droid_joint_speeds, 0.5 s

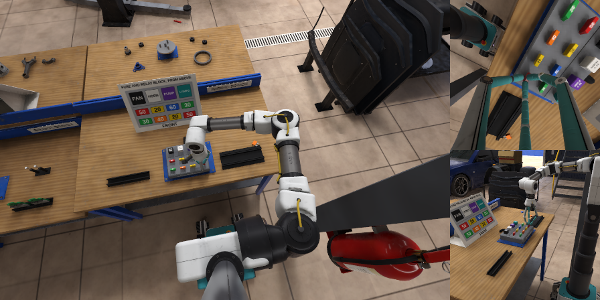R joints 81 20 -101 94 -100 76 -105, 441 38 82, 1 1 -100, 100 2 1, 8, tips 0 -10 199, 9 6 199, -8 5 199. Torso joints 494. Base. Camera 35 -16 1136, 40 -7 -91, -18 -98 0

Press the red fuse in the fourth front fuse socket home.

[0.06, 0.01, 0.04, 0.04, 0.05, 0.06, 0.01, 0.95, 0.000, 0.000, 0.000, 0.000, 0.000, 0.000, 0.001, -0.002, 0.000, 0.001, 0.000, 0.000, 0.000]
